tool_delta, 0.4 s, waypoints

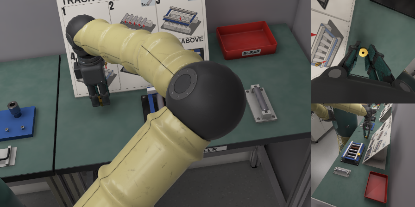R -216 801 753, 0 100 0, 13 0 -99, 22. Camera 1700, -5 74 67, 100 7 0

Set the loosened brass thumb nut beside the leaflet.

R499500504500500500478
